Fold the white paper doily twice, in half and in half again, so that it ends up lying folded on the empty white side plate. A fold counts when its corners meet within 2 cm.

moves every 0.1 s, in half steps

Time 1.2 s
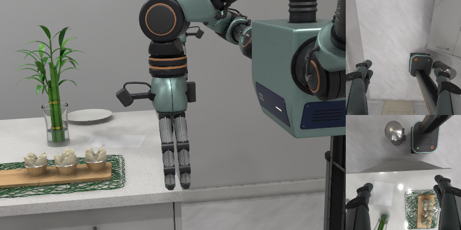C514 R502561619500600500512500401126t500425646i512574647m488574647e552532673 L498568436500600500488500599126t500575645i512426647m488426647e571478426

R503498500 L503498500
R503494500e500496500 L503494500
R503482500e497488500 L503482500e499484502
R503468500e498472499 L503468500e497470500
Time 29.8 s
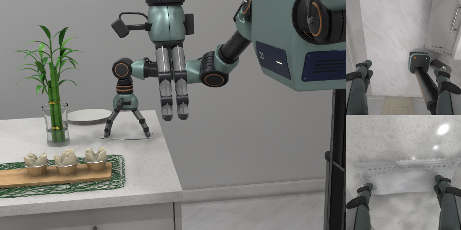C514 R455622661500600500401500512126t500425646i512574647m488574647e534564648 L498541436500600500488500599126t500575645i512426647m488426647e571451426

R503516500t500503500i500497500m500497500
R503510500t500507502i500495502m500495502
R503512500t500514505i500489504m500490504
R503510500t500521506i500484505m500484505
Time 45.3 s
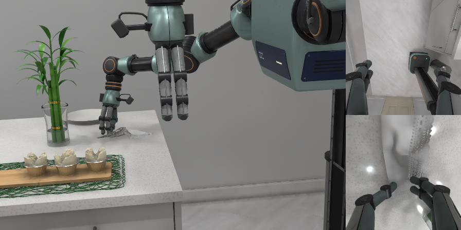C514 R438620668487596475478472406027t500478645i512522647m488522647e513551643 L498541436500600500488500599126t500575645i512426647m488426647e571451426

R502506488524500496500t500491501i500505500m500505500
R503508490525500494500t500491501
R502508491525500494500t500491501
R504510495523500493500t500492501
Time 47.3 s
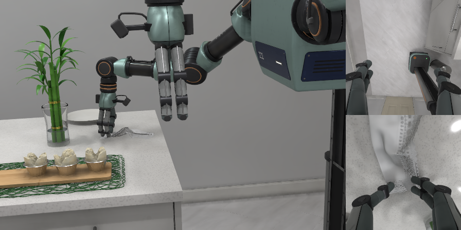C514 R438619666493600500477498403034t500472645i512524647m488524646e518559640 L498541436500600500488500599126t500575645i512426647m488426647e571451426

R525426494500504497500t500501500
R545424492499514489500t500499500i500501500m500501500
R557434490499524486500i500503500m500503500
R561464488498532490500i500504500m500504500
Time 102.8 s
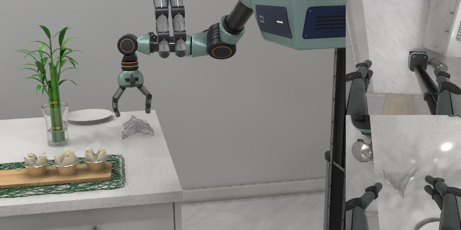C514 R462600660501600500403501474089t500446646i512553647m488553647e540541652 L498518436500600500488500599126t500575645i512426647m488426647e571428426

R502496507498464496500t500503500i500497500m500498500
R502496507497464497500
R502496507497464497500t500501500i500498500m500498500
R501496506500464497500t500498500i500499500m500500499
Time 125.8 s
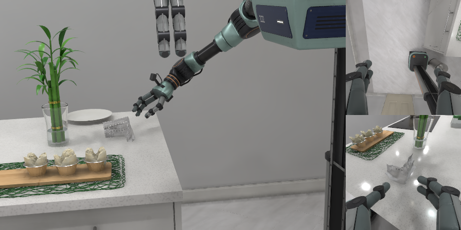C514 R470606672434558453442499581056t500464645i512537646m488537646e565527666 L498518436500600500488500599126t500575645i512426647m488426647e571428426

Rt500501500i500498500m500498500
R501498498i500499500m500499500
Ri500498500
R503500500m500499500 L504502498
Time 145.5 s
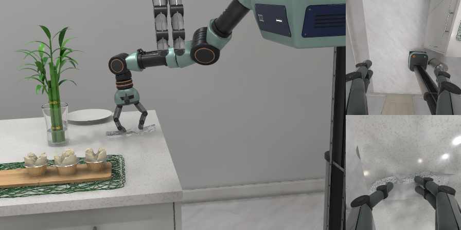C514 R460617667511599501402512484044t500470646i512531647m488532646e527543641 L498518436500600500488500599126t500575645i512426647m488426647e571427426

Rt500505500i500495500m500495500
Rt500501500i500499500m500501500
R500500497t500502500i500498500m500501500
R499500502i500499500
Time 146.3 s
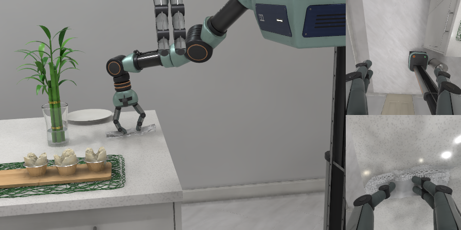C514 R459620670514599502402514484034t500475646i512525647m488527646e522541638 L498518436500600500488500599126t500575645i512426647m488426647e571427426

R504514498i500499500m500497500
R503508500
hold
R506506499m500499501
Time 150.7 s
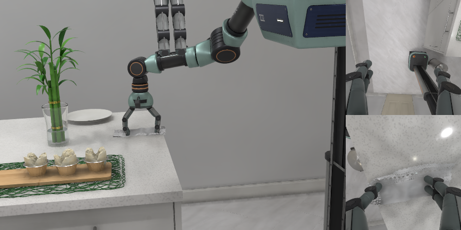C514 R468622669499600500400499502089t500446645i512551647m488553646e543544649 L498518436500600500488500599126t500575645i512426647m488426647e571427426

R500506503500502503500t500505500
R500506503500502500500
R499506502501500496500
R499508502499500494500
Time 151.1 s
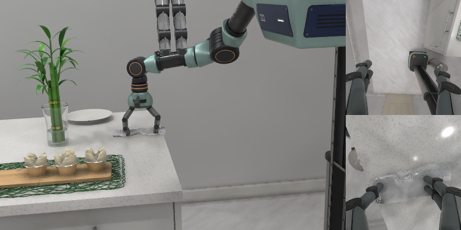C514 R468622669501600500400501502084t500449645i512549647m488552647e542544649 L499517436500600500488500599126t500575645i512426647m488426647e571427426

Ri500499500
hold
R506508499t500499500i500501500
R508508499500502497500t500495500i500505500m500503500
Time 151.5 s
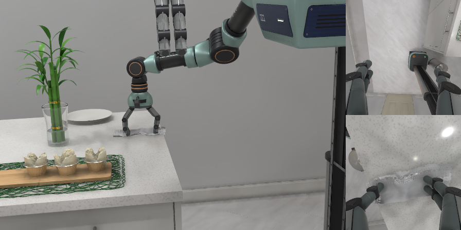C514 R468622669501600500400501503084t500450645i512549646m488552646e542544649 L498518435500600500488500599126t500575645i512426647m488426647e571427426

R510508500i500505500m500503500
Rt500495500i500505500
Rt500496500i500504500m500501500
Rt500496500
Ri500503501m500500501
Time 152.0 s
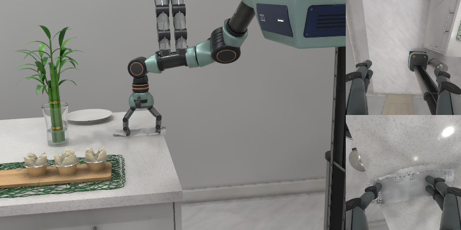C514 R469622669501600500400501503092t500445646i512554646m488555646e543544649 L498518435500600500488500599126t500575645i512426647m488426647e571427426

Rt500497500
Rt500497500i500504501m500500501
R504510501500502497500t500497499i500505500m500501500
R504510501501502498500t500497500i500506500m500502501
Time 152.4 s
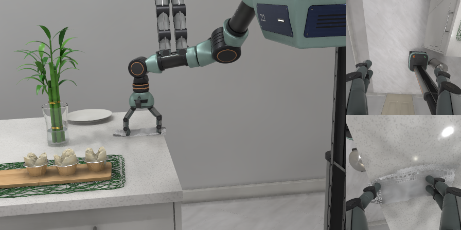C514 R469622669500600500400500504096t500443645i512555647m488556647e543544649 L499518435500600500488500599126t500575645i512426647m488426647e571427426

R504510501501502498500t500495500i500507500m500503501
R506510502i500507500
R507510501498502499500t500492499i500510499m500504500
R507512501498504499500t500492499i500510499m500504500
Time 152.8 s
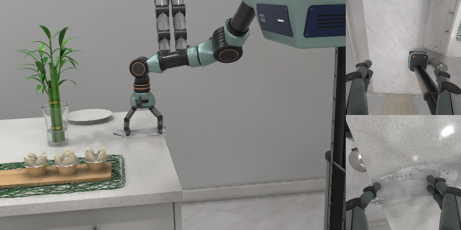C514 R470622669500600500400500505099t500442646i512558647m488559647e545544650 L498518435500600500488500599126t500575645i512426647m488426647e571427426

Rm500504499
R504510501t500492498i500509498
Ri500509498
hold
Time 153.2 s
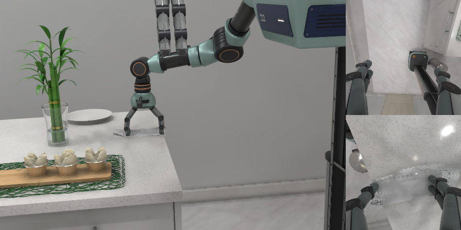C514 R471622669500600500400500506105t500438645i512560647m488562647e545544650 L499518435500600500488500599126t500575645i512426647m488426647e571427426

Rt500494499m500501499
Rt500493499i500509498m500502499
R493510502i500510498
R486508499t500492499i500512498m500504500
R483508499t500492499i500513498
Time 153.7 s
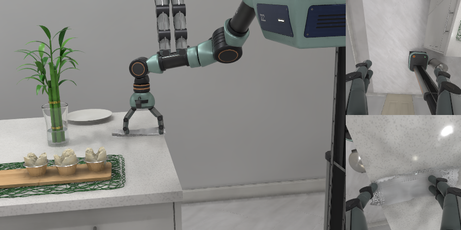C514 R469622668500600500400500506111t500435645i512563647m488563646e544545649 L499518435500600500488500599126t500575645i512426647m488426647e571427426

R484508497t500492499i500512497m500505500
R491508498500502497500t500493499i500509498m500507500
R497508500500502497500t500495499i500506498m500508499
Rt500496499i500505499m500508499
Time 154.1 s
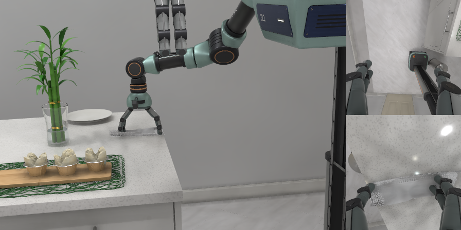C514 R467622668500600500400500506123t500429644i512573645m488566647e541545648 L498518435500600500488500599126t500575645i512426647m488426647e571427426

Ri500501500m500506499
Rt500500501i500494502
Rt500504501m500499500
Rt500505501m500498500
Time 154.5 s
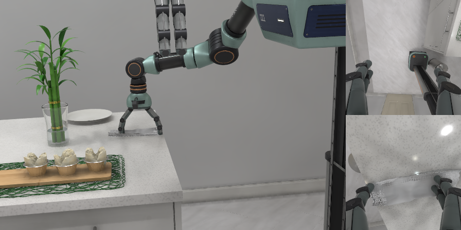C514 R467622668500600500400500506123t500429645i512571646m488568646e541545648 L498518435500600500488500599126t500575645i512426647m488426647e571427426

hold
Rt500504501i500498501m500498501
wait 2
R502498501
R502488501
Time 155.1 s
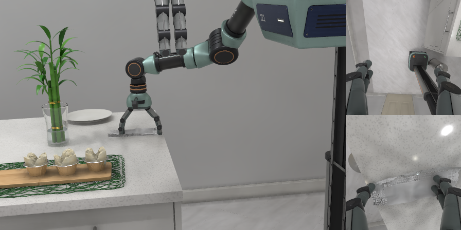C514 R467622668500600500400500506120t500431645i512570646m488568646e541545648 L498518435500600500488500599126t500575645i512426647m488426647e571427426

R500472503
R500458503
R497450507m500499500
R494450513
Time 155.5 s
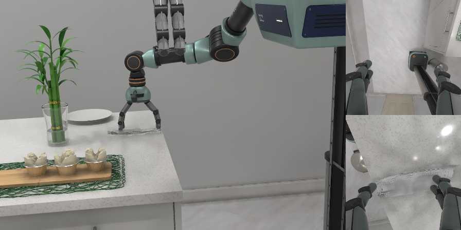C514 R467615669501600500400501507117t500433646i512569647m488566647e543542651 L498517436500600500488500599126t500575645i512426647m488426647e571427426

R504500498t500502500i500497500m500497500
Rt500510500i500488500m500490500
Rt500510500i500488500m500489500
Rt500509500i500489500m500489500
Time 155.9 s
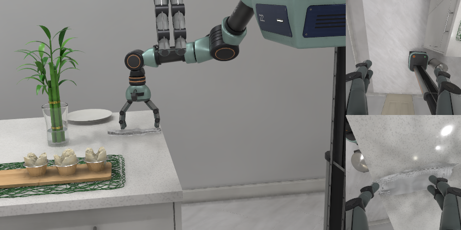C514 R467615669501600500400501507100t500441646i512559647m488558647e543542651 L498517436500600500488500599126t500575645i512426647m488426647e571427426

Rt500505500i500489500m500489500
Rt500504500i500488500m500489500
R502494501t500505500i500489500m500489500
R498482506t500507500i500488500m500489500
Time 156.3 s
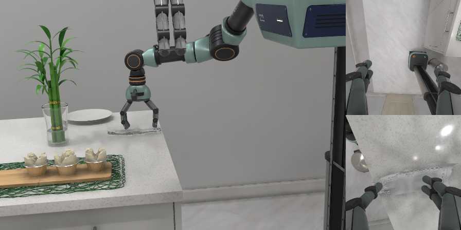C514 R467615669501600500400501507081t500447646i512546647m488545647e543542651 L498517436500600500488500599126t500575645i512426647m488426647e571427426

R494470511t500508500i500495500m500495500
R497476507t500509500i500495500m500496500
Rt500509500i500497500
R501496498t500497500i500498500
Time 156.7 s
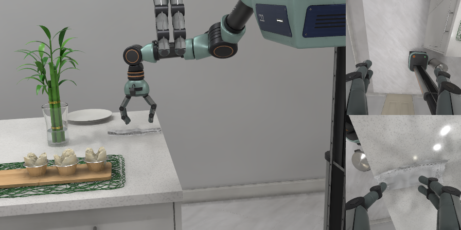C514 R466611670501600500400501507065t500457646i512539647m488539647e542540652 L498517436500600500488500599126t500575645i512426647m488426647e571427426

Rt500497500i500497500m500498500
R501498498500494500500t500507500i500495500m500495500
R503500500500456500500t500511500
R503498500500414500500t500511500i500492500m500491500
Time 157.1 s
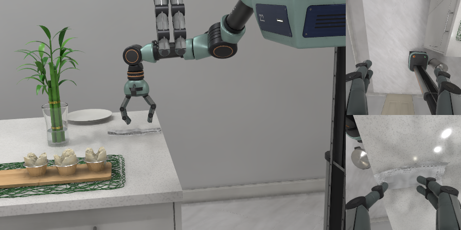C514 R466611670501600500400501493056t500461646i512535647m488535647e542541652 L498517436500600500488500599126t500575645i512426647m488426647e571427426

R503498500500396500500t500512500i500489500m500489500
R501498498499392502500t500501499i500498499m500498499
R501498498499390502500t500502499i500498499m500498499
R503498500500392500500t500507500i500493500m500493500
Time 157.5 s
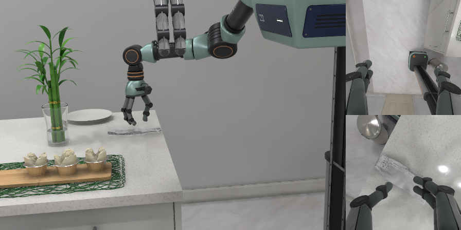C514 R465611670501600500435500424044t500468645i512529646m488529646e542541652 L498517436500600500488500599126t500575645i512426647m488426647e571427426

R503498500500392500500t500512500i500489500m500489500
R506500499499396502500t500512500i500489500m500489500
R523514506497420503500t500512500i500488500m500488500
R538528513492450504500t500501500i500499500m500499500
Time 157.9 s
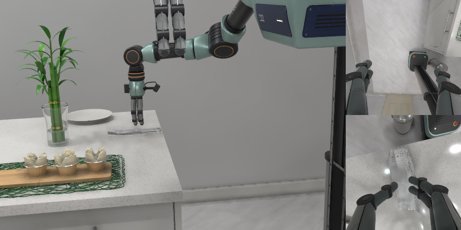C514 R466612670501600500496500400021t500480645i512519646m488519647e543540653 L498518436500600500488500599126t500575645i512426647m488426647e571427426

R530534511483476502500t500501500i500499500m500499500
R512530507480492499500t500503500i500498500m500499500
R502526501484498497500t500503500i500498500
R500520500491500498500
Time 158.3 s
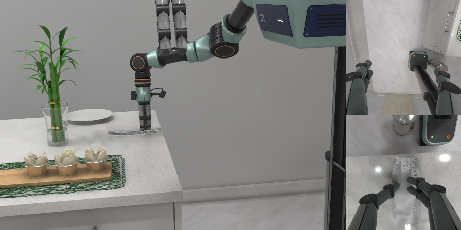C514 R471619672502599487512487402013t500484646i512515647m488515647e542541652 L498517436500600500488500599126t500575645i512426647m488426647e571427426

R501518498493500499500t500501500
R503512500493500499500i500499500m500499500
R504510495497500500500
R505508491504502501500t500496501i500501500m500502500
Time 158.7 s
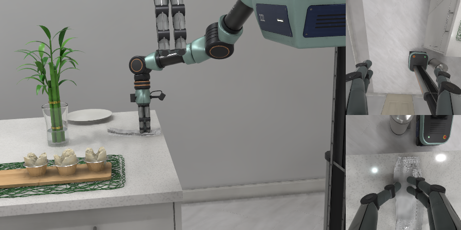C514 R471621672502599483512483402010t500487645i512515647m488514647e539541651 L498518436500600500488500599126t500575645i512426647m488426647e571427426

R506508489507502501500t500494501m500503500
R505508491506500499500t500492501i500503500m500504500
R505508491503500500500t500490502i500504500m500504500
R505506491t500490502
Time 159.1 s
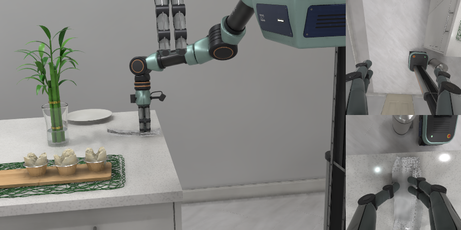C514 R471621671501599488512488401017t500483644i512517647m488517647e542542651 L498518436500600500488500599126t500575645i512426647m488426647e571427426

R505506494t500490502
hold
Rt500493502m500501500
hold
Rt500493503
R503508500t500490503i500503500m500503500
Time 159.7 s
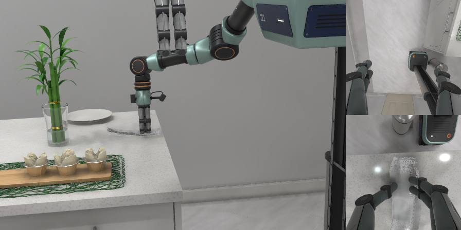C514 R471621670501599488512488401022t500479644i512519647m488520647e542542651 L498518435500600500488500599126t500575645i512426647m488426647e571427426

R504506498496500499500
R505506497491500498500t500486503i500506500m500505500
R504506495t500486502
R504508495t500484502i500506500m500505500
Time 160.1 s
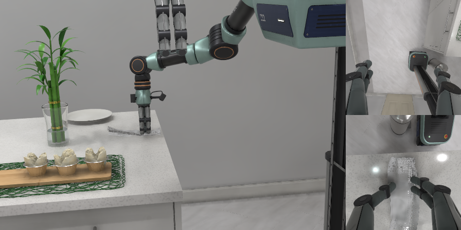C514 R471621669501599485512485402031t500475645i512524647m488524647e542542651 L498518435500600500488500599126t500575645i512426647m488426647e571427426

R505510494503500500500t500484502m500504500
R505510494507500501500t500483501i500505500m500506500
R507512495512502502500i500504500
R507514495514502501500t500486501i500504500m500504500
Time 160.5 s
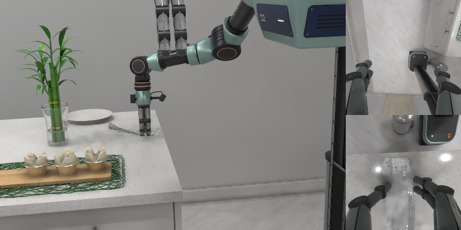C514 R471621667500600491512491401047t500465645i512529647m488529647e544543651 L498518435500600500488500599126t500575645i512426647m488426647e571427426

R507514495516500500500
R505514497513500500500t500493501
Rt500496501
Rt500499501
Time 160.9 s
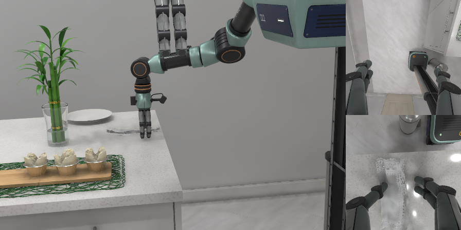C514 R471622666500600501512501401056t500458646i512531646m488531646e547545650 L498518435500600500488500599126t500575645i512426647m488426647e571427426

R505510504500502500500t500503500
Rt500504500
Rt500506500
Rt500507499
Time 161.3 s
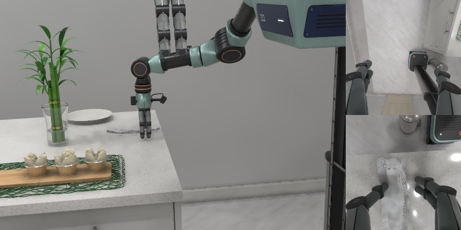C514 R471622667499600501512501401054t500460646i512532646m488532646e547545650 L498518435500600500488500599126t500575645i512426647m488426647e571427426

Rt500507499
Rt500507499
Rt500505500
Rt500504500
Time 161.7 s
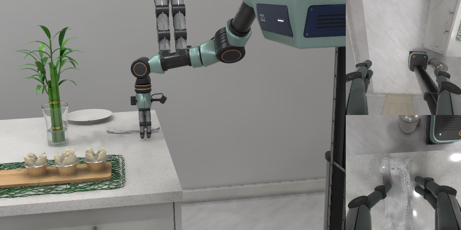C514 R471622667499600500512501401047t500467645i512531646m488532646e547544650 L498518435500600500488500599126t500575645i512426647m488426647e571427426

R504502501t500503500i500501501
R504488501
R509474508498500499500t500508500i500492500m500492500
R515462520493500499500t500502500i500497500m500498500
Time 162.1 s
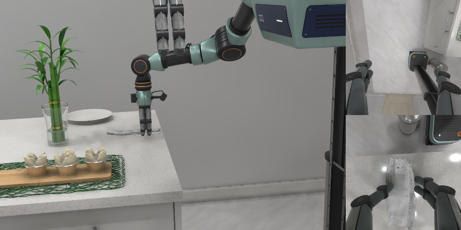C514 R472619668500600499512499401039t500473645i512529647m488529647e548543652 L498518436500600500488500599126t500575645i512426647m488426647e571427426

R521464528490500500500t500510498i500491498m500492498
R522474533490500500500t500505500i500494500m500494500
R517486527493500499500t500511500i500488500m500488500
R508494512t500509501i500489501m500490501
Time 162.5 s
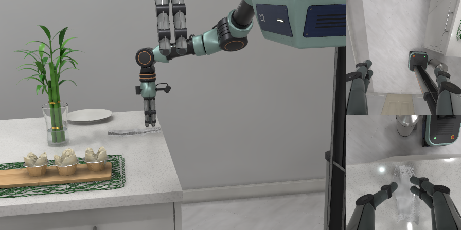C514 R476614673501600493512493401021t500481645i512520647m488520647e550536658 L499517436500600500488500599126t500575645i512426647m488426647e571428426

R503498503t500503499i500497499m500497499
Rt500515494i500488496m500488496
Rt500501500i500498500m500498500
Rt500511496i500490497m500491497
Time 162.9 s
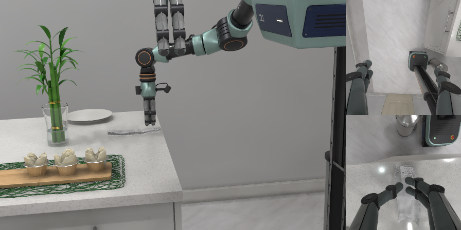C514 R476614674501600493512493401004t500490643i512512645m488512645e550536659 L498517436500600500488500599126t500575645i512426647m488426647e571427426

Rt500495503i500501502m500502502
R503498500t500503499i500496499m500497499
Rt500511496i500491497m500491497
Rt500496502i500502501m500501501
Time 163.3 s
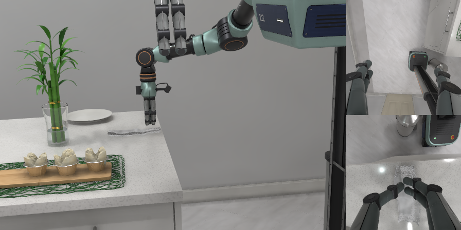C514 R476614674501600493512493401000t500496641i512506644m488507644e550536659 L498517436500600500488500599126t500575645i512426647m488426647e571427426

Ri500505502
Rm500506503
R503498500500506500500t500492501i500507501m500506501
R503498500500544497500t500495501m500505501
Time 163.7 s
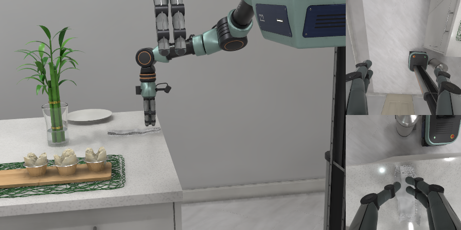C514 R476614674501600493506493400011t500485645i512513646m488513646e550536659 L498517436500600500488500599126t500575645i512426647m488426647e571427426

R503498500501586493500t500496500i500505500m500505500
R503498500501606493500t500495500i500506500m500506500
R503498500501608493500t500496500i500504500m500504500
R503498500501610493500t500493500i500507500m500507500
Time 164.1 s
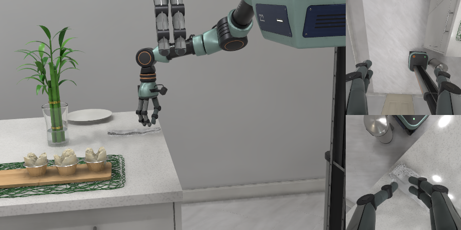C514 R476614674501600493435495424022t500480645i512519646m488519647e550536659 L498517436500600500488500599126t500575645i512426647m488426647e571427426

R501498498499610492500t500496500i500504500m500504500
R503498497499612492500t500493500i500507500m500507500
R500496497501606493500
R487496494504580495500
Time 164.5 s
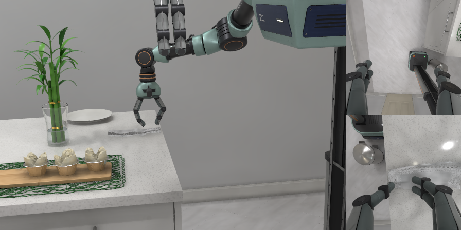C514 R475614674501600494400500492036t500473645i512526646m488526647e550536659 L498517436500600500488500599126t500575645i512426647m488426647e571427426

R470496489504552498500
R461496484506538499500
R460494486507534501500
R460494486507534501500
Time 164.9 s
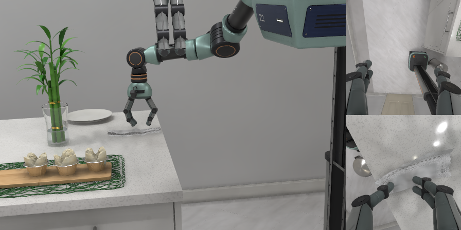C514 R467614671500600498402500521037t500472645i512527646m488527647e544540653 L498518436500600500488500599126t500575645i512426647m488426647e571427426

R463494488506530499500
R478494492503518500500
R495496496
hold
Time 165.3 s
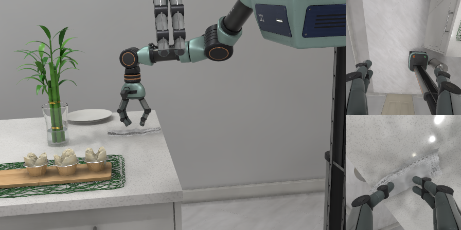C514 R462613670500600500405500532037t500472645i512527646m488527647e538542649 L498518436500600500488500599126t500575645i512426647m488426647e571427426

R504498501502500501500
R503498500
hold
hold
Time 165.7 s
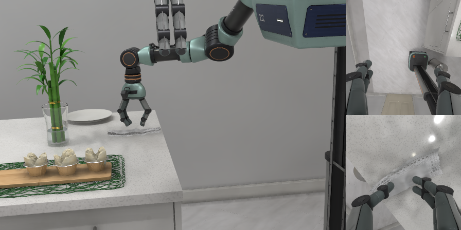C514 R462613670500600500405500532037t500472645i512527646m488527647e539542649 L498517436500600500488500599126t500575645i512426647m488426647e571427426

hold
hold
R502498501
hold
hold
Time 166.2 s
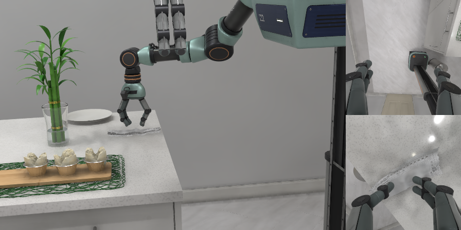C514 R462613670500600500405500532037t500472645i512527646m488527647e538542649 L498517436500600500488500599126t500575645i512426647m488426647e571427426

hold
R498510496498500499500t500503500i500498500m500498500
R493524492500500497500t500512497i500491498m500491498
R494530495499500494500t500503499i500498499m500497499
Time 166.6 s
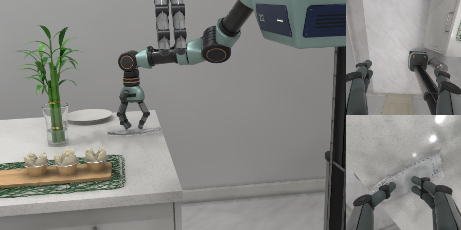C514 R461617669501600500405501532027t500478644i512523646m488522646e536543647 L498517436500600500488500599126t500575645i512426647m488426647e571427426

R497530497498500490500t500513496i500489497m500489497
R500524500498500493500t500497501i500501501m500501501
R501518498498500496500t500496502
R504512501
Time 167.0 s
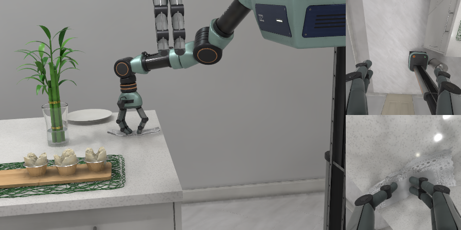C514 R461622669506600498406507532024t500478645i512520645m488519645e529543642 L498518436500600500488500599126t500575645i512426647m488426647e571427426

R506508499502500501500t500493501i500507501m500508501
R508508496i500509502m500510502
R510508498500500503500i500510502m500511502
R510508498t500495500i500513502m500514502
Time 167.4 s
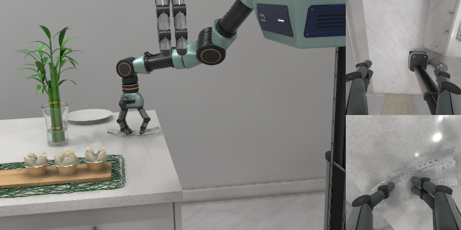C514 R462622669504600499405504532034t500473645i512524646m488524645e531544643 L499518435500600500488500599126t500575645i512426647m488426647e571427426

R510508498i500513502m500514502
R513510497500500500500t500493500i500516501m500517501
R513510497i500514501
R513510497t500490501i500518501m500519501
